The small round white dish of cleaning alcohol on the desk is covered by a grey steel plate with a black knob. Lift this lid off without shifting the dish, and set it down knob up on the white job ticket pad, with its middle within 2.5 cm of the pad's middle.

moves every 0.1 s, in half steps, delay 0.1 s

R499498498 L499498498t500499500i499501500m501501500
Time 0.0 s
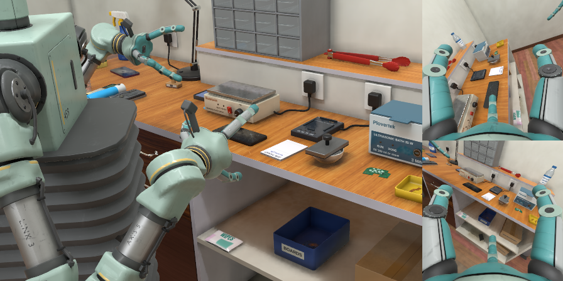C524 R497608500534513593590525464142t500418647i571541647m429541647e432648421 L463597620584515448448495415142t500582647i571459647m429459647e373636621

L513500498503500500500t500491500i492505500m508505500
L539506496510502503500t500488500i490506500m510506500
L571512493516504506500t500489500i490505500m510505500
L600518488521504509500t500492500i490505500m510505500
L615522479524504510500t500494500i490506500m510506500
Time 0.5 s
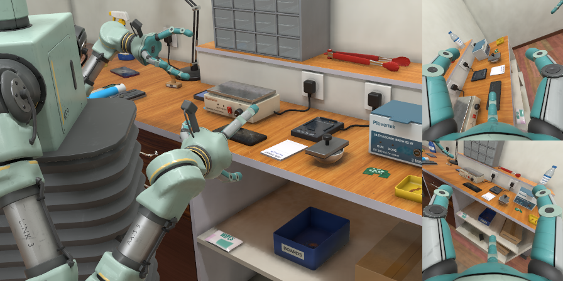C524 R497608500534513593590525464142t500418647i571541647m429541647e432648421 L471599620583520447446499416123t500569647i560465647m440465647e377635624

L619526471526504509500t500495500i490506500m510506500
L619526464527504510500t500495500i491506500m509506500e588466555
L617528458527504510500t500493500i490506500m510506500
L616528452527504510500t500492500i490506500m510506500
L613532449527504510500t500491500i490506500m510506500
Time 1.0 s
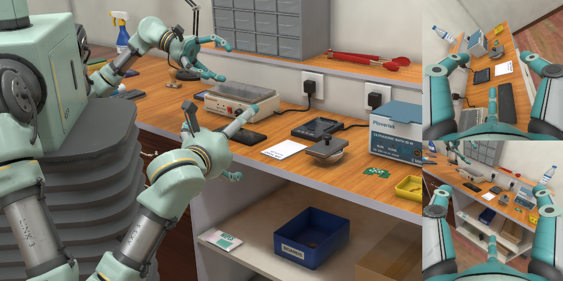C524 R497608500534513593590525464142t500418647i571541647m429541647e432648420 L500606612578538450442511419090t500558647i544475647m456475647e398625640

L611534445527504510500t500491500i490506500m510506500e605452533
L609536442527504510500t500491500i489506500m511506500e614456522
L606538439527506507500t500492500i489506500m511506500e619464508
L603540438527506507500t500489500i489506500m511506500e623474493
L602544437526506509500t500488500i495503500m505503500e625486475
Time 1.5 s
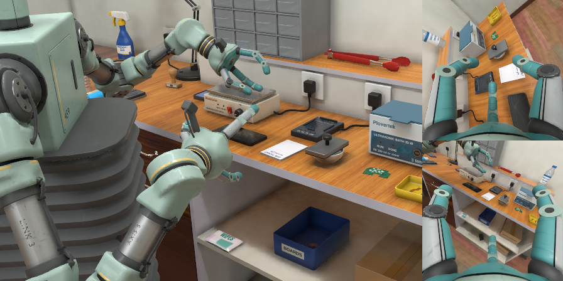C524 R497608500534513593590525464142t500418647i571541647m429541647e432648420 L525616600572554456437523425057t500545647i528484647m472484647e423616644

L599548436527504510500t500488500i495503500m505503500e626496459
L596554434527504510500t500487500e621502446
R496498498 L593560434527504510500t500492497i487507495m513507495e615506437
L585560440526506509500t500496500i499500500m501500500e599508436
L570560450523504508500t500498500
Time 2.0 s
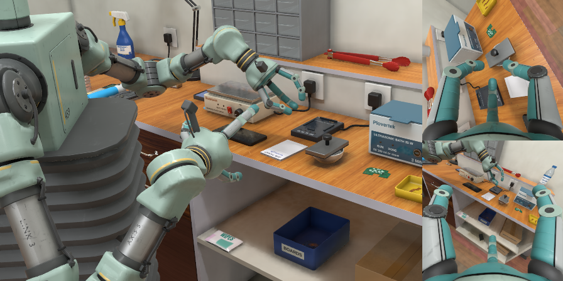C524 R497608500534513593590525464142t500418647i571541647m429541647e432648420 L546629588566567465433531433031t500528645i518489645m482489645e448616634

L550550464516504506500t500499501
L533536477512502503500
L518520487
hold
hold
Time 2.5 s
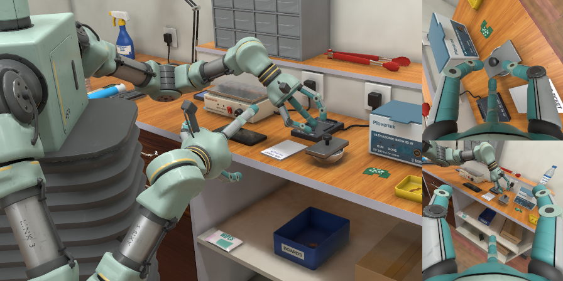C524 R497608500534513593590525464142t500418647i571541647m429541647e432648420 L554637583563572470430535437038t500528646i523486647m477486647e456617628

L499498498500500500500
hold
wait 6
L507506495
L517516493
L525526490e520498483
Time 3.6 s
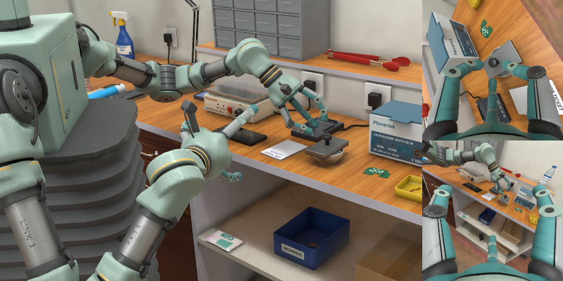C524 R497608500534513593590525464142t500418647i571541647m429541647e432648420 L555639582563572470430535437038t500528646i523486647m477486647e457618626

L528530487e520498483
L525528490e519500482
L519522489e516508478
L514514492500500500500
L508508494
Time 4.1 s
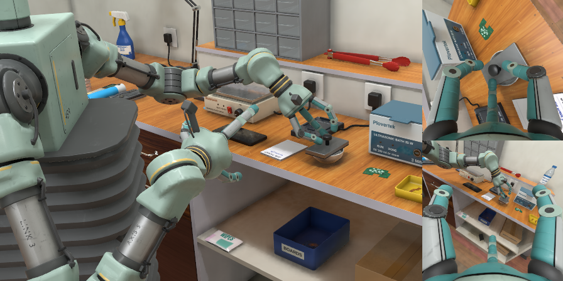C524 R497608500534513593590525464142t500418647i571541647m429541647e432648420 L561645580563572470430535437038t500528646i523486647m477486647e460618623

hold
L500500497
hold
hold
hold
hold
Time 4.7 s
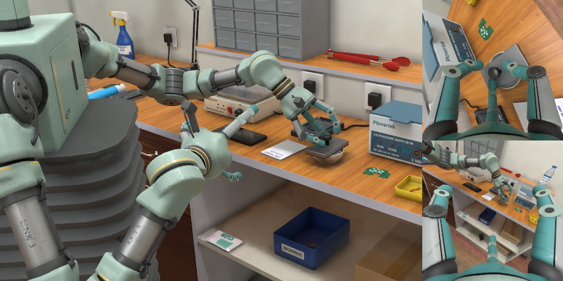C524 R497608500534513593590525464142t500418647i571541647m429541647e432648420 L562646580562572470430535437038t500528646i523486647m477486647e461618622

L497496500
L496494498
L494492499
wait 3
L500500500t500498500i497502500m503502500
L500502500t500495500i495503500m505503500
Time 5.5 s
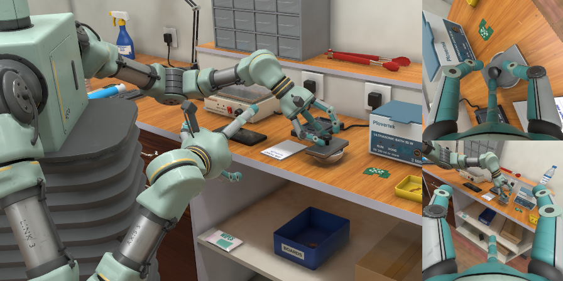C524 R497608500534513593590525464142t500418647i571541647m429541647e432648420 L561645580562572470430535437038t500528646i523486647m477486647e460618623

hold
Lt500495500i495503500m505503500
Lt500495500i495503500m505503500
Lt500495500i495503500m505503500
Lt500495500i495503499m501501499
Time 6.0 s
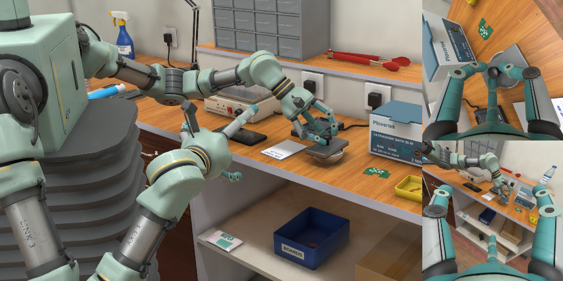C524 R497608500534513593590525464142t500418647i571541647m429541647e432648420 L561646580562572470430535437023t500520647i516491647m483490648e460618622

Lt500501500i495503500
Li495503500
Lt500494498i495503497m508505497
Lt500486494i486508491m517510492
Lt500483492i483510487m521512488
Li483510489
Li483510489m521513488
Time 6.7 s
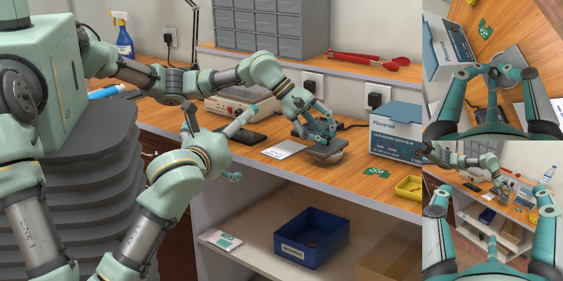C524 R497608500534513593590525464142t500418647i571541647m429541647e432648420 L562646580562572470430535437018t500518646i512493646m484490647e460618622

Lt500484493
Li482511488m521513487
Lt500483492m522513487
Li481511488
L497494500i481511487m523514486
L497490500t500482491
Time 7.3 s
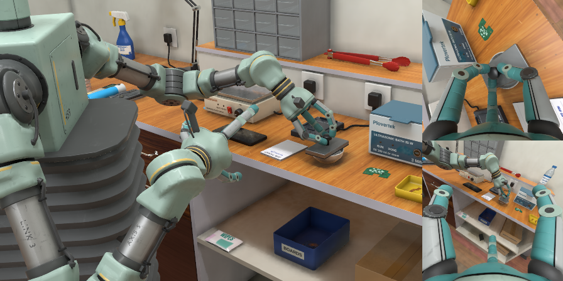C524 R497608500534513593590525464142t500418647i571541647m429541647e432648420 L562646580562572470430535437017t500518646i511493646m484490647e460618622

L497482500i480512487m524514485
L497470500t500481490i479512486m525515484
L500458500t500479489i478513484m527516482
L497450500i478513485
L497446500
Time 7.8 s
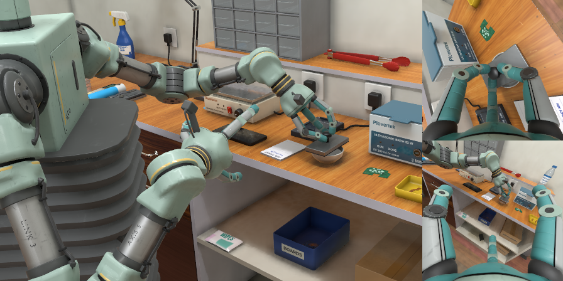C524 R497608500534513593590525464142t500418647i571541647m429541647e432648420 L562643580562572470430534437017t500518646i511493646m484490647e461617623

L497448500
L497460500
L497476500
hold
hold
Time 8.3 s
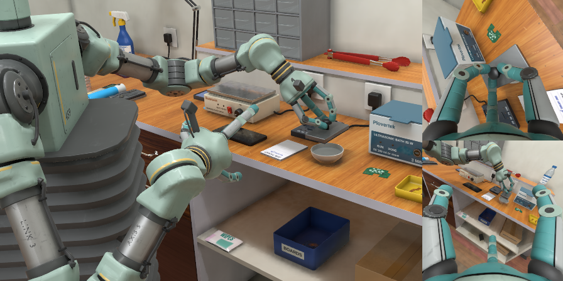C524 R497608500534513593590525464142t500418647i571541647m429541647e432648420 L562635580562572470430535437017t500518646i511493646m484490647e463612625

hold
L481490508
L465488520i479512486
L447490536e458504535
L434492545
L422498553
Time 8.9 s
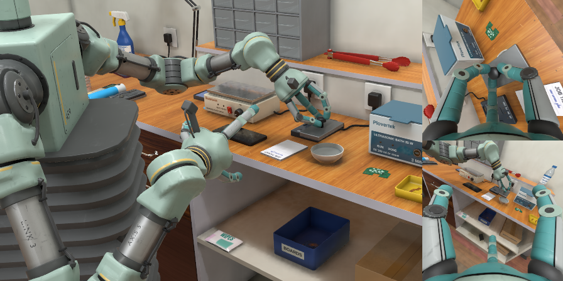C524 R497608500534513593590525464142t500418647i571541647m429541647e432648420 L557634583563572470430535437017t500518646i511493646m484490647e459612628

L413506557
L415524556
L423540550
L444554535e435518522
L465560523
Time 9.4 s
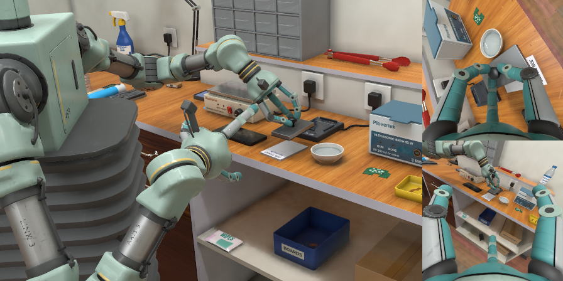C524 R497608500534513593590525464142t500418647i571541647m429541647e432648420 L538640596563572470430535437017t500518646i511493646m484490647e437613642

L483556510
L492546503
L496528498
L496516498
Lt500479488i479511486m528516481
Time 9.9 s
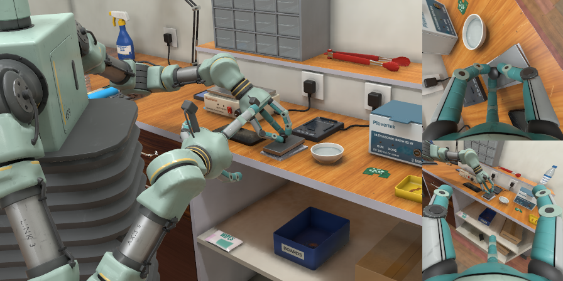C524 R497608500534513593590525464142t500418647i571541647m429541647e432648420 L536651598562572470430534437017t500518646i511493646m484490647e433617641

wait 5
L498494497
hold
hold
L499496498t500489495i489506494m515509492
Lt500501500i499500500m501500500
Lt500502500i501499500m499499500
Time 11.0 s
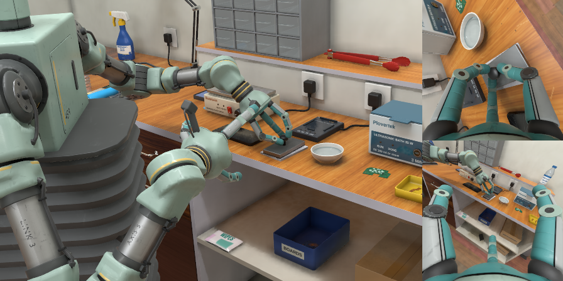C524 R497608500534513593590525464142t500418647i571541647m429541647e432648420 L536652598563572470430535437018t500518646i511492646m483490647e433618640

Lt500502500i502499500m498499500
Lt500503499i503498499m498498499
Lt500507500i510495500m494497499
Lt500513500i515492500m489494499
L496498498t500510501i513493501m491496500
hold
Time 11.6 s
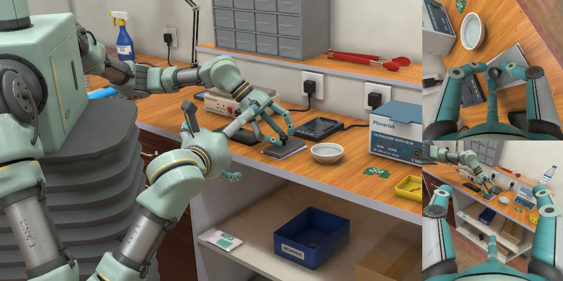C524 R497608500534513593590525464142t500418647i571541647m429541647e432648420 L536652598563572470430535437041t500530647i522486646m475485646e434618640

Lt500501500i504498500
L494492502
L488482504i501500500
L477464509
L466444514
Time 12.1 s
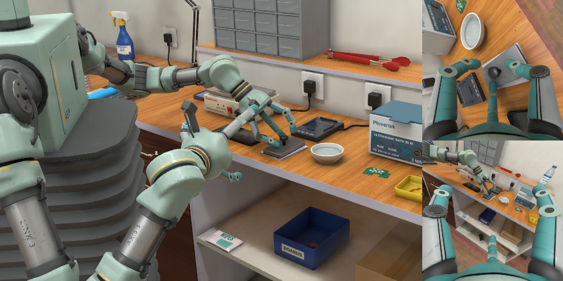C524 R497608500534513593590525464142t500418647i571541647m429541647e432648420 L535651598563572470430535437049t500533647i528483646m471484646e433617641

L455422520
L446402524e467436543
L444392525e466430542
L449394522
L458406517
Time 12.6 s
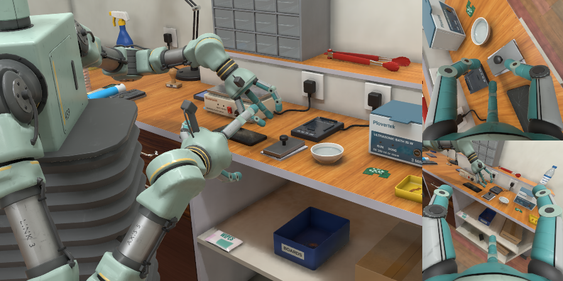C524 R497608500534513593590525464142t500418647i571541647m429541647e432648420 L524632603563572470430535437050t500533647i528483647m471484646e425602651

L468424513
L479446508
hold
hold
hold
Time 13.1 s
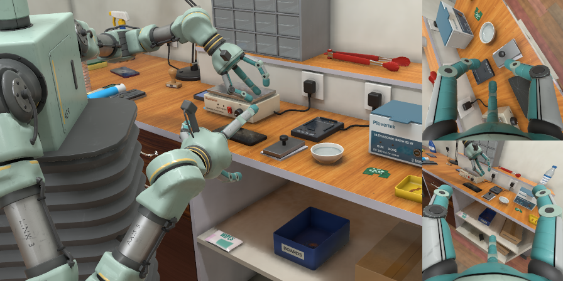C524 R497608500534513593590525464142t500418647i571541647m429541647e432648420 L519619606562572470430535437050t500533647i528483647m471484646e422594654

L497496500
hold
hold
hold
hold
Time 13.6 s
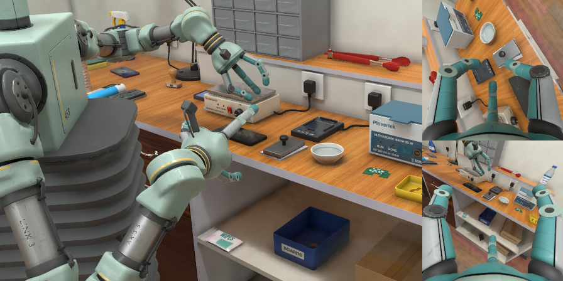C524 R497608500534513593590525464142t500418647i571541647m429541647e432648420 L519619606562572470430535437050t500533647i528483647m471484646e422593654

hold
hold
hold
hold
hold
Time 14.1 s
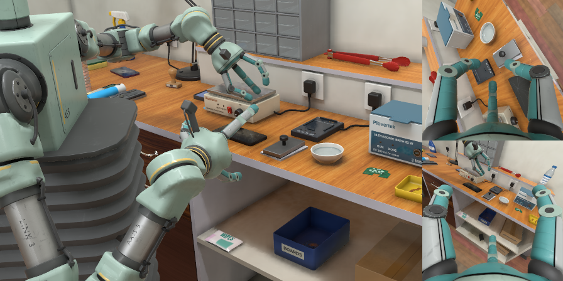C524 R497608500534513593590525464142t500418647i571541647m429541647e432648420 L519619606562572470430535437050t500533647i528483647m471484646e422593654

done
